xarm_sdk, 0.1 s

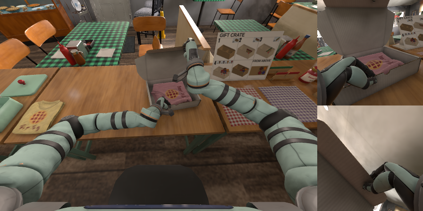R 636 -121 299, 93 6 -35, 35 2 94, 0, tips 13 32 105, 18 43 106, 4 45 106. L 479 -59 60, 23 -61 -76, -97 -19 -14, 0, tips 13 -33 104, 17 -43 106, 4 -43 104. Base. Head 0 47. Camera 145 -1 542, 57 0 -82, 0 -100 0
right.set_servo_cartesian([635.7, -120.8, 299.1, 110.5, 0.0, 93.5])
right.set_gripper_position(0)
right.move_thumb(12.9, 31.7, 104.7)
right.move_index(18.4, 43.4, 105.9)
right.move_middle(3.8, 44.9, 105.7)
left.set_servo_cartesian([478.7, -58.7, 59.8, -169.6, -39.2, -85.3])
left.set_gripper_position(0)
left.move_thumb(13.4, -33.1, 103.6)
left.move_index(17.4, -43.1, 105.8)
left.move_middle(4.4, -42.9, 104.4)
base.move(0.0, 0.0, 0.0)
head.move(0.0, 47.0)

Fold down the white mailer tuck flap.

right.set_servo_cartesian([635.9, -121.2, 299.1, 109.6, 0.0, 93.5])
right.move_thumb(13.1, 48.3, 98.1)
right.move_index(16.7, 33.4, 102.1)
right.move_middle(3.0, 43.3, 104.6)
left.set_servo_cartesian([473.4, -55.4, 60.4, -169.6, -39.2, -86.5])
left.move_thumb(14.9, -51.1, 95.4)
left.move_index(16.0, -26.1, 97.8)
left.move_middle(3.6, -37.7, 101.8)
